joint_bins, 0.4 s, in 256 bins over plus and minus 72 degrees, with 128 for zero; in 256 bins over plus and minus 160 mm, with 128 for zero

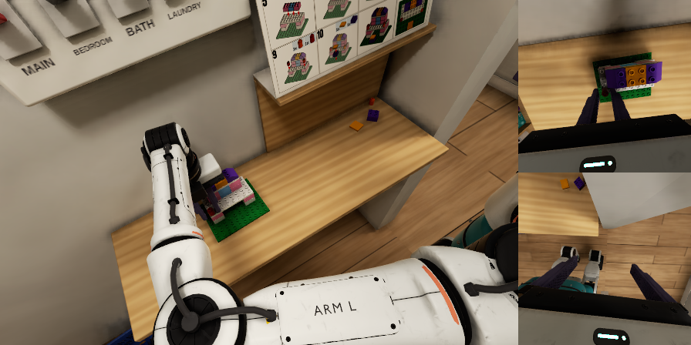R joints 118 52 -79 125 -56 106 -101, 299 -197 282, 0 0 -100, 0 -100 0, 128. L joints 91 78 -95 83 91 -86 13, 435 529 70, 0 0 -100, 13 -99 0, 26. Torso joints 285. Base. Camera 81 463 652, 56 -13 -82, -39 -91 -13

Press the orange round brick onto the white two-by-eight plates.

128 128 128 128 128 128 128 255 136 128 121 128 130 127 128 53 128 128 128 128
